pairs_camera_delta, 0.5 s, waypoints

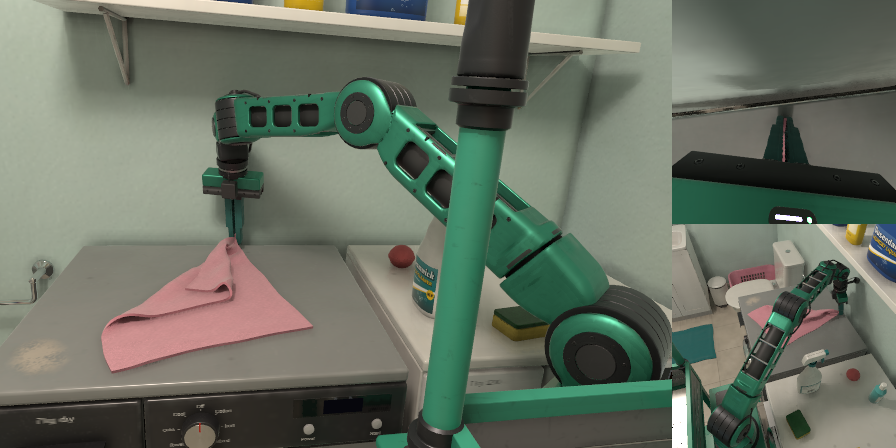R -239 32 1192, -6 88 47, 100 9 -4, 5. Camera 1266, 7 -96 -28

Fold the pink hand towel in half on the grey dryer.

position x=+0 y=+6 z=+1 rotation rx=-0.1 ry=+0.0 rz=+0.0 grip=+42
